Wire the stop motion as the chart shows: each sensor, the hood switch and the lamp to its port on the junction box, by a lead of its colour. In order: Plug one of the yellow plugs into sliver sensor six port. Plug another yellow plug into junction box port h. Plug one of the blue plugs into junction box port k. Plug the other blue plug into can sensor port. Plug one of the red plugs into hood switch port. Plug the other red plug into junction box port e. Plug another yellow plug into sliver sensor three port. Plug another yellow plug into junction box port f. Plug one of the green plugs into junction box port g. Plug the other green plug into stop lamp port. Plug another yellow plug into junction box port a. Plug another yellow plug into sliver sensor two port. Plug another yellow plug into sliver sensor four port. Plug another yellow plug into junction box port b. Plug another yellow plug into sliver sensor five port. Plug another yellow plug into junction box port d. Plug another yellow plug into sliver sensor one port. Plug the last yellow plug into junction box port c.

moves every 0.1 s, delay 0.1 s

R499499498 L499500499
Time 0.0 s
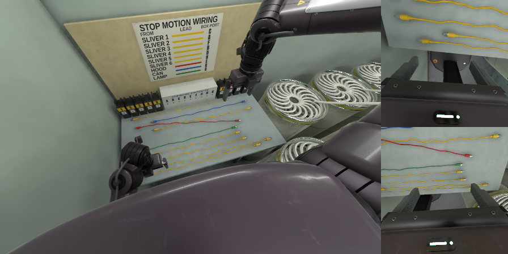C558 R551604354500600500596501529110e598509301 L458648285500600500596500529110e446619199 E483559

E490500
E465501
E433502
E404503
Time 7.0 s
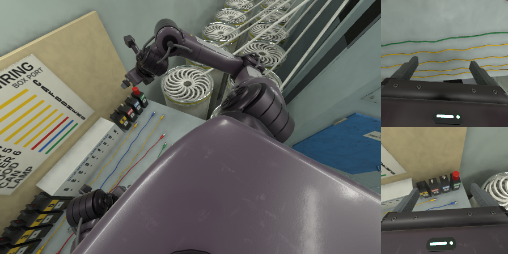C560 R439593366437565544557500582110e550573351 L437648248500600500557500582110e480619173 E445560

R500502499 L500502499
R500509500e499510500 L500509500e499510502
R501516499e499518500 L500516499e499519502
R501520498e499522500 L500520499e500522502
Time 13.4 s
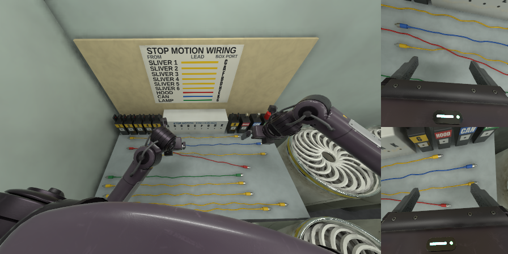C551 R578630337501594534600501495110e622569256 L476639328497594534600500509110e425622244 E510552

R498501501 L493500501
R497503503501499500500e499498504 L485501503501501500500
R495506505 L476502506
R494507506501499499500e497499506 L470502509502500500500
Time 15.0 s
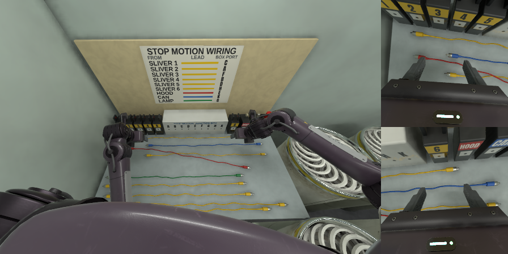C551 R568647350499591542600501502080e616576264 L429645343498591541600499507080e453624237 E510552

L490500502501500501500
R499500499501500499500 L496500500
hold
hold
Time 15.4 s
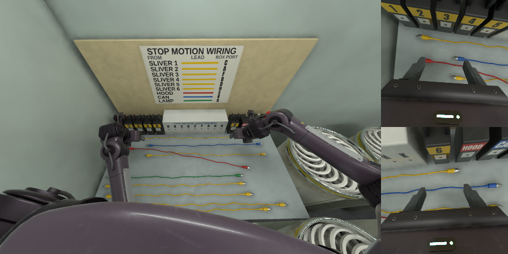C552 R567648351499591542600500502080e615577264 L425645345497591542600500507080e456624240 E510552

hold
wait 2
R500499499
R501499499
hold
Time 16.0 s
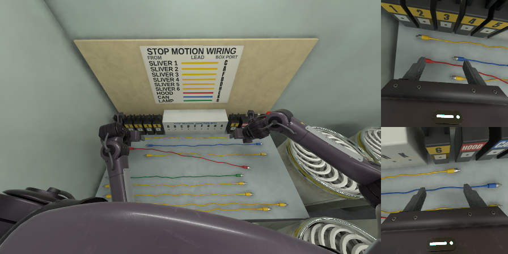C551 R567648351499591542600500502080e615577264 L425645345497591542600500507080e456624240 E510552

hold
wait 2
R499499499 L498499501
L495499505501500502500
L492499508503499504500
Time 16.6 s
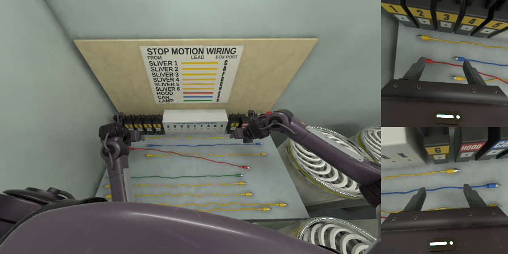C551 R567648351499591542600500502080e615577264 L425645345497591542600500507080e456624241 E510552

L489499511504499505500
L488498515505500505500
L489498517505500505500e476504508
L490499517506500505500e469503508
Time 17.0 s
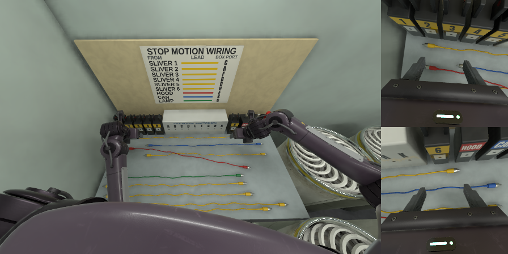C551 R567648351499591542600500502080e615577264 L421645350490588547599507508080e449625241 E510552

L491501514506502503500e469500508
L493502511505503500500e471497509
L495504508503503499500e470496509
L496507503501503497500e470495508
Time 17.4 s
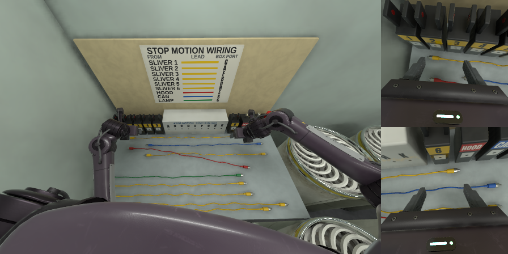C551 R567647351499591542600500502080e616577264 L418644357487583554599511507080e435624244 E510552

L497509498499503496500e473494508
L497509494498502495500e475493508
L496509490496502495500e477493508
L495508488495501495500e480493508
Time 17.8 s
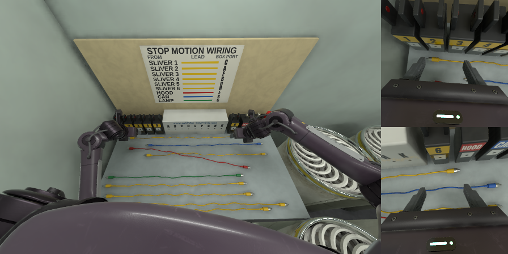C551 R567647351499591542600500502080e616577264 L416648358493584554600506503080e423622246 E510552

L495506488495500496500e484494507
L496505489496500497500e489496506
L498503493497500498500
L499501496
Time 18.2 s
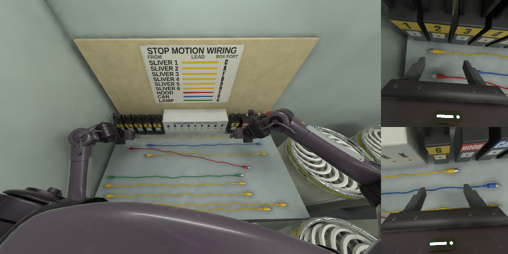C551 R567647351499591542600500502080e616577264 L414651353499588548600501502080e416619248 E510552

hold
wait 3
L501499499
L501498499
L501498499
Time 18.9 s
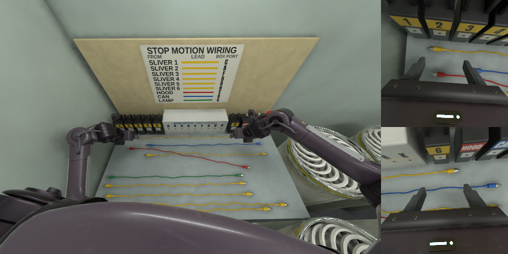C551 R567647351499591542600500502080e616577264 L414652352499588547600500502080e415619249 E510552

hold
hold
R502503503500500501460 L498502502500500500460
R504507508501500501460 L496505506500500500460
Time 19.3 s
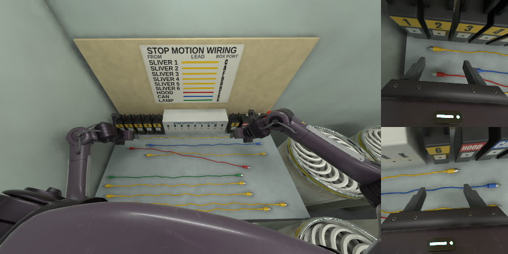C551 R567647351499591542600500502080e616577264 L414652352499588547600500502080e415619249 E510552

R505512513502500500460 L494508510500500500460
R507515516 L492510512
R507516517502500500470 L492510513500500500463
R506516517 L493510513
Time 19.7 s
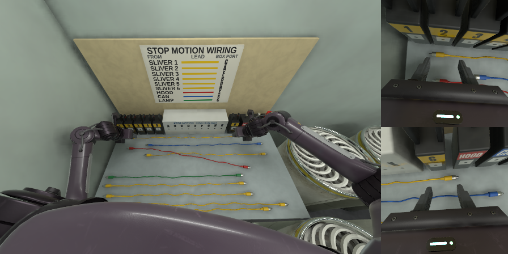C551 R570652357499590543600500502052e614579266 L411655356499589547600500502059e414618251 E510552

R507516517502500501500 L493510512
R508515516503500501500 L492509511
R506512513 L494507509
R504507508 L496505505
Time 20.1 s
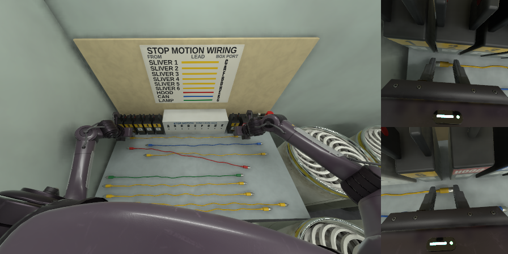C552 R573661366498589546600501502036e611581268 L408661363499589546600500502036e411617254 E510552

R501502504 L498502502
R500500500
hold
hold
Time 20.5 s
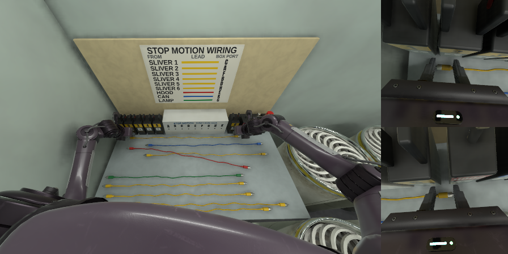C552 R574662368498588547600501502036e609582269 L407662364499589546600500502036e411616255 E510552

L501499499
hold
L501499499
L501499499
L501499499
L501499499
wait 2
